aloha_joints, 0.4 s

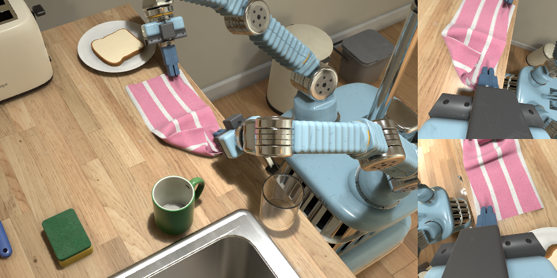R joints 5 32 19 29 8 110 -68, 558 -210 933, 10 63 -77, 99 -17 0, 2. L joints -18 37 0 35 23 98 -60, 567 25 932, 3 -70 -72, -99 -10 6, 2. Torso joints 235. Camera 992 615 1813, -35 -53 -77, -85 52 3
[-0.319, 0.643, -0.003, 0.611, 0.395, 1.708, -1.047, 0.02, 0.089, 0.564, 0.334, 0.514, 0.135, 1.917, -1.187, 0.02, 0.235]

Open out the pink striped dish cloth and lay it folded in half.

[-0.315, 0.607, 0.002, 0.633, 0.425, 1.639, -0.990, 0.00, 0.134, 0.492, 0.349, 0.612, 0.208, 1.785, -1.104, 0.01, 0.235]
